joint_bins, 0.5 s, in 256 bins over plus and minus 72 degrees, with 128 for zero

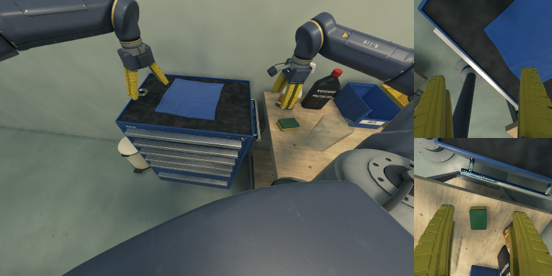R joints 82 85 -74 117 -128 121 -78, 416 -526 1082, 0 0 -100, 93 -37 0, 90. L joints 105 12 -99 81 -107 105 -123, 623 -9 1138, -1 0 -100, 38 -93 0, 110. Camera 87 -29 1475, 54 -23 -81, -40 -92 0

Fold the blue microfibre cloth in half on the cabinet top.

132 104 125 130 126 131 165 209 121 121 126 110 125 125 142 255
